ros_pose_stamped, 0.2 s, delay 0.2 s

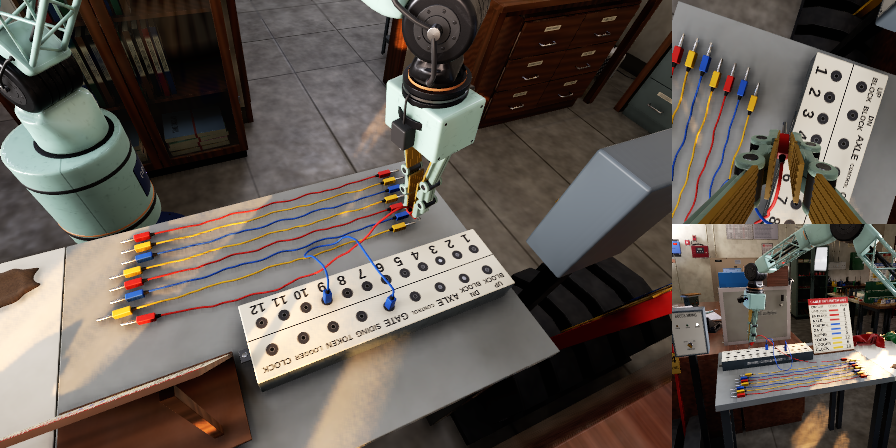R 698 -640 192, 12 -3 -99, 16 -99 5, 13. Base. Camera 361 -997 700, 27 56 -79, 93 -38 5
pose: {position: {x: 0.6983, y: -0.6402, z: 0.1923}, orientation: {x: 0.995, y: 0.082, z: 0.059, w: 0.018}}
gripper: {position: 0.0127}
base: {forward: 0.0000, left: 0.0000, turn_left: 0.000}

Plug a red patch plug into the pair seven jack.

pose: {position: {x: 0.6882, y: -0.6593, z: 0.2097}, orientation: {x: 0.989, y: 0.106, z: -0.101, w: 0.026}}
gripper: {position: 0.0000}
base: {forward: -0.0001, left: 0.0000, turn_left: 0.000}
